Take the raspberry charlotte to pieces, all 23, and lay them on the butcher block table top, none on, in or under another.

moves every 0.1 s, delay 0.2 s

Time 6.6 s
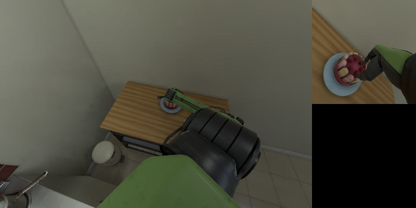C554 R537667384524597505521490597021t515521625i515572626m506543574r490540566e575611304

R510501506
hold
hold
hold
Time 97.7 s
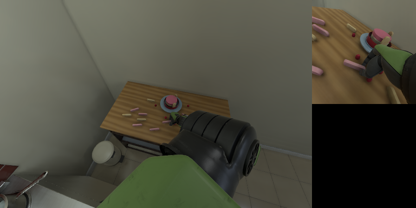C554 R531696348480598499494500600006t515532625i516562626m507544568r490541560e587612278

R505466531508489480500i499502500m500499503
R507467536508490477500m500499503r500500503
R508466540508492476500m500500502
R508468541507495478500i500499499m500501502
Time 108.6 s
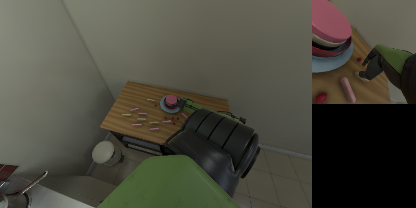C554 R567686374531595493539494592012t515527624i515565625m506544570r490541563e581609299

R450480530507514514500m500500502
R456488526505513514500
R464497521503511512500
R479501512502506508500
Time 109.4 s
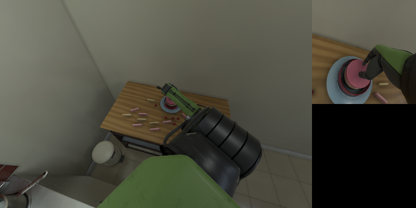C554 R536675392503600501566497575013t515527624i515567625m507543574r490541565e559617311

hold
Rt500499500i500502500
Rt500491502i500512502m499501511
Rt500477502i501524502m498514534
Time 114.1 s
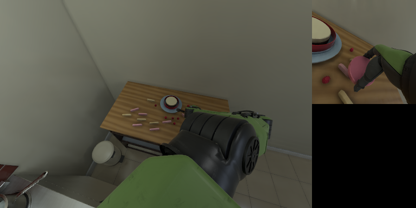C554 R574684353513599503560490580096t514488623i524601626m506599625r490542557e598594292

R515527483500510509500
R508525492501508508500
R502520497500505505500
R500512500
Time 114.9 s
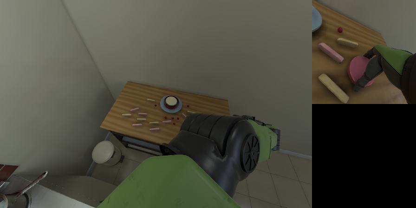C554 R585699341500600500571500570096t515488623i523601626m506599625r490543556e599597283

R500501500t500506502i500499501m500498500
Rt500499500i500501500m500501500
Rt500498499i500502499m500502500
R500499500t500498499m500503500
R499491500501499499500m500502500
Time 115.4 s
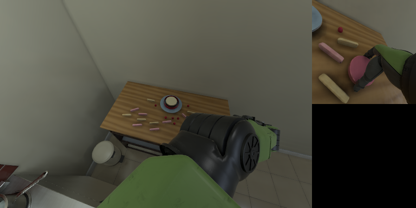C554 R585699341500600500571500570096t515488623i523602626m506600625r490543556e598597283

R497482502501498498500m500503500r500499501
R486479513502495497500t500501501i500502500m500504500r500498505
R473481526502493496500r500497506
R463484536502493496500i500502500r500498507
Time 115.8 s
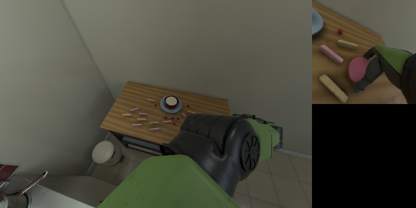C554 R585695342502600501570498571096t515486622i523603625m506603625r490543556e600594284

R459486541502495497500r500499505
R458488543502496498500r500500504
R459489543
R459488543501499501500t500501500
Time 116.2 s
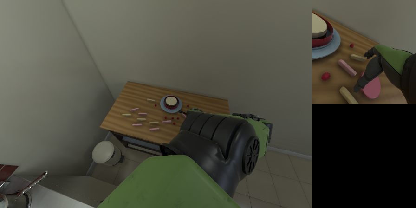C554 R571688355506600504563493577096t515487623i523605625m506606625r490540564e595599290

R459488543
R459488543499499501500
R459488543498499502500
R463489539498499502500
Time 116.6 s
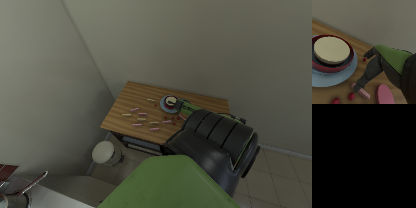C554 R554684373506600505562492578096t515487623i523604625m506606625r490540566e580611297

R470490532498499502500
R481493520499499502500
R493497508500499501500
hold
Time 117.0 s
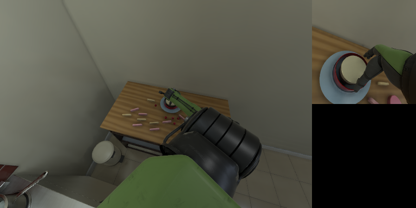C554 R538680389504600502561497579096t515488623i523604625m506606625r490540566e563617307

hold
hold
hold
R499507500500500501500
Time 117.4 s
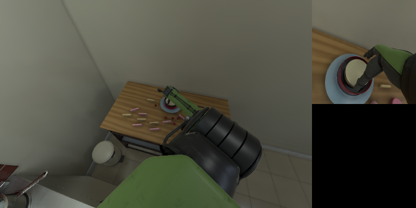C554 R536679392503600501560497580096t515488623i523604625m506606625r490540566e560618309

R499514500499500502500
R500516500
R500513500499499501500
R500508500
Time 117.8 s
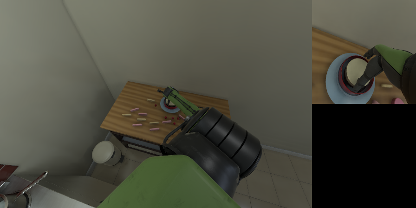C554 R536682392501600501560498580096t515488623i523604625m506606625r490540566e559618309

R500504500
hold
Ri501502499m500502500
hold
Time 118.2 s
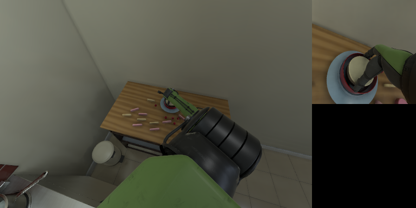C554 R536685392500600500559500581096t515488623i523604625m506605625r490540566e558619309

Rt501500500i501503499
Rt500504502i500497500m500497500
Ri500496501m500496500
Ri500493501
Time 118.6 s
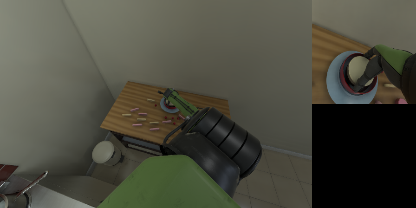C554 R536685392500600500559500581096t515487622i524604625m506605626r490540566e558619309

Ri500492501m500496500
Rt500501500m500501500
Rt500503501i499496501m500499500
Rt500510502i499495502m500496500r500500498
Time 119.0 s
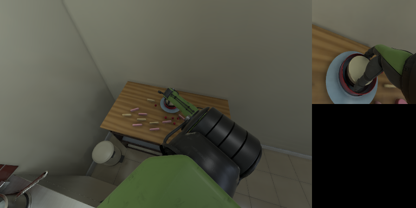C554 R536685392500600501559499581096t515490624i524603624m506602625r490540566e558619309

R498501499t500515503i499492502m500493500r500500497
R498490496500497498500t500515503i499491502m500493500
R497479491501492496500t500515503i499489502m500491501r500500497
R495479478501484495500i499491502r500500497
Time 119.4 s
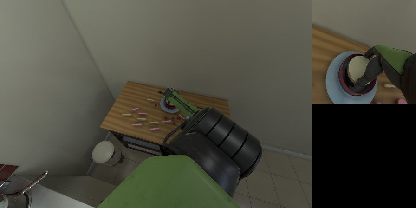C554 R537685392500600501559499581094t515493624i524602625m506602625r490540564e558619309

R493488464500478494500
R492497456499474495500r500501497
R491504454498472496500
R491508453497472497500
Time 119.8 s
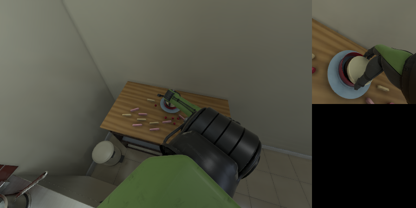C554 R535678383507600503541494591093t515492624i524600625m506600626r490540561e569617302

R491509451497472498500r500501497
R491509448497471500500
R491509445497471501500
R491510443496473502500
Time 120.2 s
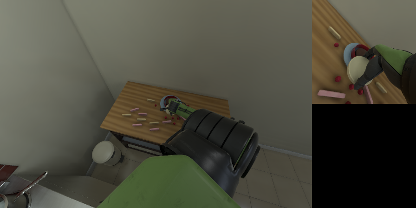C554 R532679364511599503501496600093t515492624i524600625m506600626r490542558e582612291

R491512443496476503500
R492516448496481505500
R494519455497487506500
R497523469498494505500
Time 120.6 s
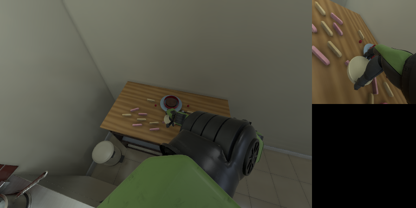C554 R528683342508600503463500593093t515492624i524600625m506600626r490542556e592607281

R499526482498498504500
R500524492
R500518497t499516503r500501500
R500509500500501501500
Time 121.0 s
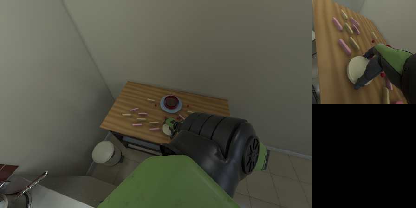C554 R526693329501600500452500588093t515492624i524600625m506600626r490542556e591610269

hold
R501502499500500500500
hold
hold
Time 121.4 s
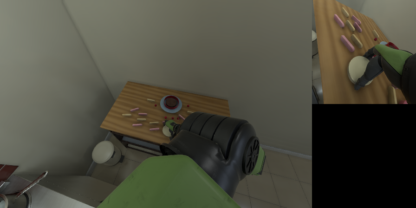C554 R526697328499600500453500588093t514492624i524600625m506600626r490543556e588612267

R501503500t501512502i500494501m501494500
Rt500504501i500498500m500498500
Rt500499500i500501500m500501500
R501501500t500498499i500502500m500502500
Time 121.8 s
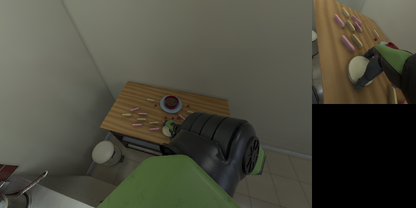C554 R526697328499600500452500588094t514492624i524600625m506601626r490543556e588612266

R501498500t500498499i500503500m500503500
R501495500m500503501
R501492500i500502499m500503500r500500501
R500489500t501499500r500498505
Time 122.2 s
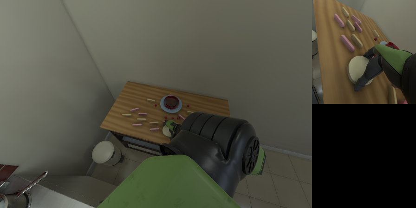C554 R526697328500600500452500588096t514489623i524604625m506603626r490543556e588612266

R500487502i500502499r500499505
R501487505501499499500m501501500r500499505
R501491504r500499505
Rr500499504
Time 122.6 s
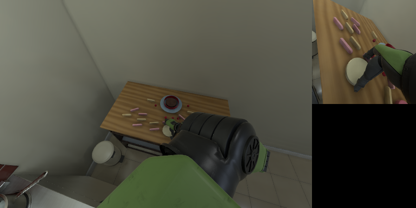C554 R527692329500600500452500588096t515488623i524601626m506606626r490542560e591609269

Ri500504499r500499503
hold
R500499501t500507502i500498500m500496500r500500501
R501495507501501499500t500514502i500487501m500488500r500500501
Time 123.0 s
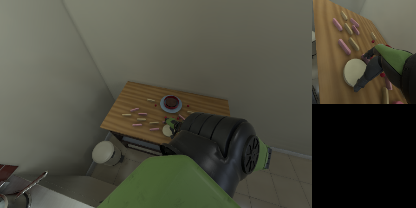C554 R527691329501600500451500587096t515488623i524604625m507606626r490541565e592608270

R502491514t500514501i500487500
R504490520502502499500t500510500i500489500m500489500
R505492523502504498500i500490500m500489500
R505494524502505498500i500488500m500489499
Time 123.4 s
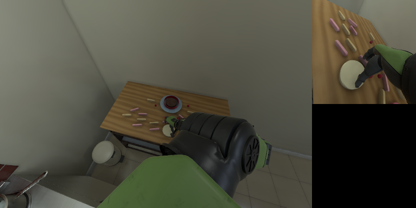C554 R528688333501600502453499588078t515500625i524592625m506595626r490540566e593606273

R504495524502506499500t500502498i500489500m500488500
R504496524502507500500t500508500i500488500m500488500
R504496525502507500500t500511500i500488500m500488500
R505496525502508500500t500511500i500494500m500488500
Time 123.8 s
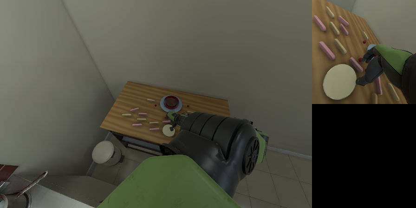C554 R530686343503600504460498591060t515505625i524578626m506582625r490540566e593605280

R505496525502508500500t500510500i500495500m500495500
R505496525502509500500t500510500m500495500
R505497524502509501500t500500499m500498500
R505497524502509501500t500505499i499496499m500495499r500500499
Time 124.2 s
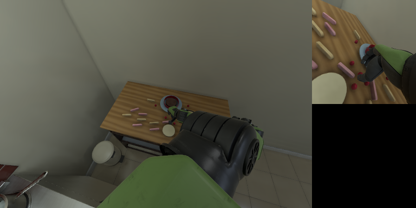C554 R532685353504600506470495595036t515518625i524569626m506570626r490540566e592605286

R505496525502509501500t500502500i500499500m500499500r501500500
R505496525502509502500t500507499i500498499m500498499r500500499
R504496524502509502500t500502500i500502500m500502500r500500501
R504496522502509502500t500503500i500499500m500499500r499500500
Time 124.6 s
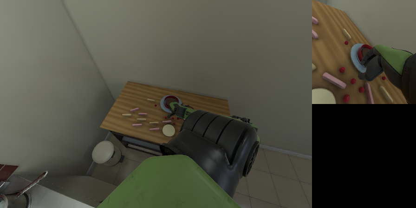C554 R534683363503600509484492598028t515523624i523566625m506566625r490540566e589606290

R504497519502508502500t500507499i500497499m500497499r500500498
R504497517502507502500t500501500i501500500m500499500r501500500
R503497514501506501500i500502500m500502500r500500501
R502498508501503501500t500497501i500503501m500503501
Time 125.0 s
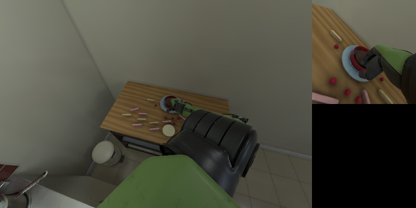C554 R536682372501599511496489599021t515529624i524564625m506564624r490540565e586607294

R501499503
hold
hold
R499508500499500500500t500505500i500496500m500496500
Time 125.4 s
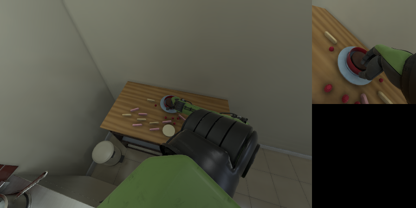C554 R537682375500599512500488599026t515526624i524567625m506567625r490540566e585608295

R498515501t500506500i500495500m500495500
R498515501499500500500t500506500i500495500m500495500
R499509500499500500500t500505500i500495500m500495500
R500505500t500504500i500495500m500495500
